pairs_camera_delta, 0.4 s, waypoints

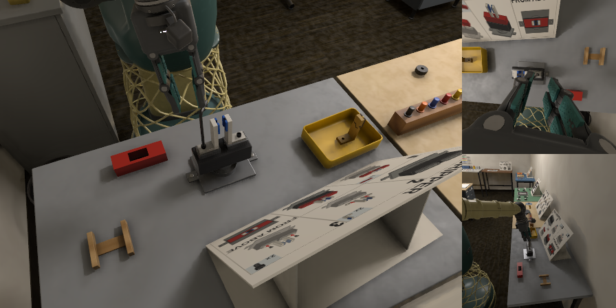R -74 -101 535, 15 71 68, -98 21 1, 29. Camera 601, 0 -58 -81

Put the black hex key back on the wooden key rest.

position x=-18 y=+4 z=+3 rotation rx=-11.0 ry=-7.7 rz=-21.0 grip=-1
